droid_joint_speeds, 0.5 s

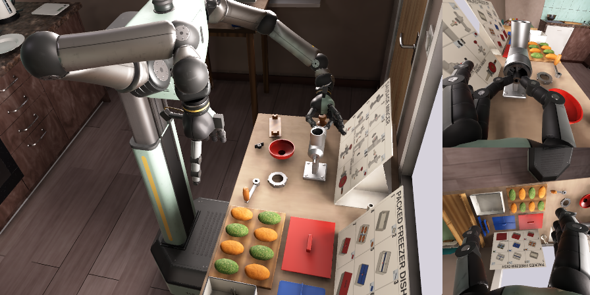R joints 22 130 -3 126 -84 42 29, 310 -453 475, 0 0 -100, 0 100 0, 126, tips 0 -75 145, 23 74 147, 0 74 147, -23 74 147. L joints 47 45 -73 75 -33 47 120, 544 87 146, 3 -97 -23, -100 -3 0, 10, tips 0 16 144, 23 -78 145, 0 -12 146, -23 -87 141. Torso joints 837. Base. Camera 619 -1113 1154, -28 69 -67, 96 27 -11

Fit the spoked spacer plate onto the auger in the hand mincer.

[-0.01, 0.00, 0.00, 0.00, 0.00, 0.00, 0.00, 0.00, 0.000, 0.000, 0.000, 0.000, 0.000, 0.000, 0.000, 0.000, 0.000, 0.000, 0.000, 0.000, 0.00, -0.01, 0.01, 0.00, 0.00, -0.01, 0.00, 1.00, 0.000, 0.000, 0.000, 0.000, 0.000, 0.000, 0.000, 0.000, 0.000, 0.000, 0.000, 0.000, 0.000, 0.000, 0.000, 0.000]
